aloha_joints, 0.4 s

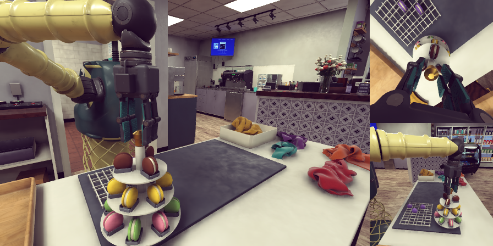R joints 121 44 61 80 113 88 -85, 853 -355 1058, 0 0 -100, 91 41 0, 41. Torso joints 557. Camera 1190 -568 1180, -66 71 -24, 73 68 2
[2.114, 0.772, 1.059, 1.390, 1.966, 1.532, -1.480, 0.37, 0.557]

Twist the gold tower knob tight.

[2.080, 0.785, 1.116, 1.390, 1.934, 1.559, -2.089, 0.37, 0.557]
